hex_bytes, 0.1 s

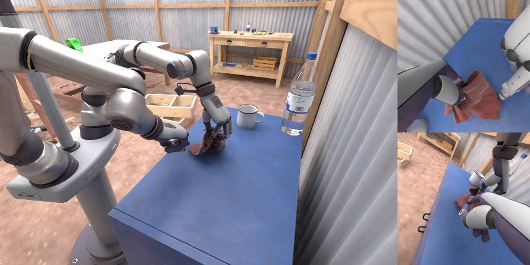R -89 405 495, -1 100 7, 73 -4 68, 0, tips 36 86 104, 29 124 133, 6 27 83, -11 25 77. L 37 392 576, -13 98 11, -74 -17 65, 0, tips 11 -49 135, 23 -58 139, 6 -71 138, -14 -74 134. Camera 463, -1 54 84, 100 2 0

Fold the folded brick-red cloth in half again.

85088084C80C7D97E0FFF800800800800800800800800800800800800800800800800800800FFF800800800800800800800800800800800800
